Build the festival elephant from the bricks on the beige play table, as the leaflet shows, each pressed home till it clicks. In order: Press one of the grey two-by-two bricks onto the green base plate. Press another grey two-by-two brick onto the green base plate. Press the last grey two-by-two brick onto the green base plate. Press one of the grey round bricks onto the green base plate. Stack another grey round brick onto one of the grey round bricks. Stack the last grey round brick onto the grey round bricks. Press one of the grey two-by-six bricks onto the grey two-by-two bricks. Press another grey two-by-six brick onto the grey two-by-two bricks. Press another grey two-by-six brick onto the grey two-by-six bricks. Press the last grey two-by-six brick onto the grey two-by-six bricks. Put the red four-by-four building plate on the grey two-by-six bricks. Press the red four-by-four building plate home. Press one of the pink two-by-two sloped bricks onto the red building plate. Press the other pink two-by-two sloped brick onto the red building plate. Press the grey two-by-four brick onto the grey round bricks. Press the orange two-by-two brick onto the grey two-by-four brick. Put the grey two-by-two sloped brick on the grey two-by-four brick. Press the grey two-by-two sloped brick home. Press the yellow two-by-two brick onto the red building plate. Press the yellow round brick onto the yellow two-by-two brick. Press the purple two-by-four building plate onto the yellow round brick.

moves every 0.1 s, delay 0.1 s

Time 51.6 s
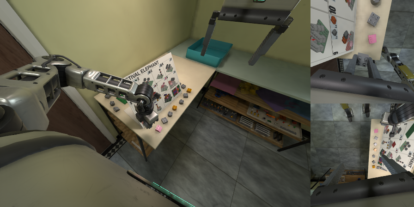C550 R546536323500600500409500542110e589510273 L487615320501600501566500425031e416543326 E525550

L496445509500497501500e492476500
L495446509499497501500e493478499
L494446510e492478498
L492447512500498500500e492478497
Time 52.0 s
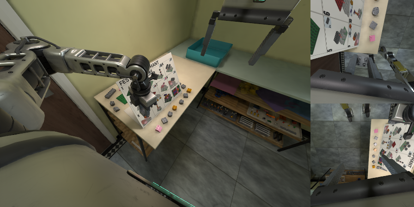C550 R546536323500600500409500542110e589510273 L485592323500600500569500427031e412533325 E525550

L489448515500497500500
L484455523
L480463532500498501500
L476473539500497501500
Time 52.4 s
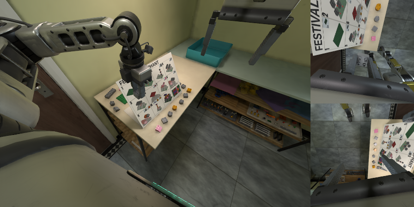C550 R546535323500600500409500542110e589510273 L479571332501600500571500429031e407526323 E525550

L472481542500497500500
L468491543500498500500
L467499544501498500500
L468510543501497500500
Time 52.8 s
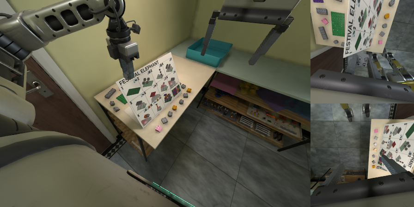C550 R546535323500600500409500542110e589510273 L467564349501600500573499432031e403526319 E525550

L471519541501497501500
L473530537500498501500
L476539533500498500500e499508500
L481547526501497500500e500507501
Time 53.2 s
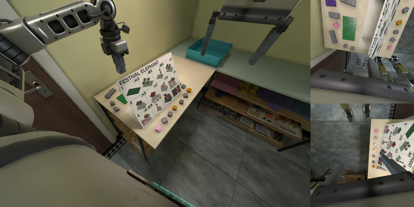C550 R546536323500600500409500542110e589510273 L455574366500600499576499435031e401529318 E525550

L487551520e501511500
L492555514501498500500e504514503
L495557510501497500500
L495558507
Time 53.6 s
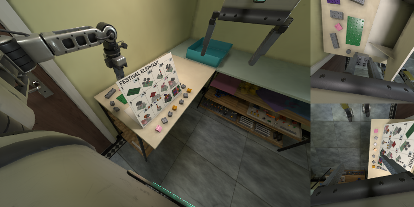C550 R546535323500600500409500542110e589510273 L449595374500600500578500438031e403534319 E525550

L494557506501498500500
L494554507
L496549507500499500500
L497540506
